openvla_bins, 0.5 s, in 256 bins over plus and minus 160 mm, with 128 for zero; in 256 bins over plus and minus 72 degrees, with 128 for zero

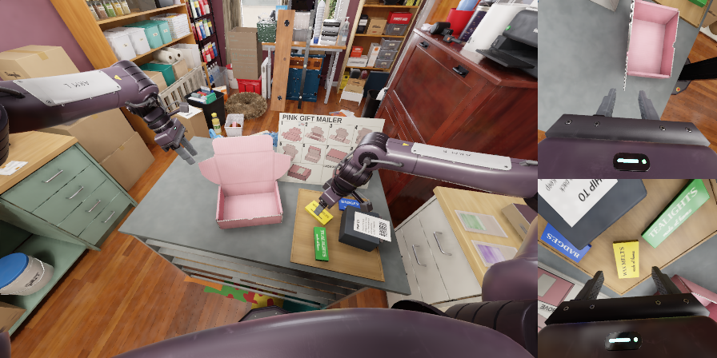R 209 94 654, -11 54 83, -77 48 -41, 86. L -266 -78 620, 37 64 67, 13 68 -72, 40. Base. Head -9 49. Camera 646, 0 -66 -75

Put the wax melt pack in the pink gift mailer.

123 157 171 128 129 129 200 128 128 128 128 128 128 93 128 128 128 128 128
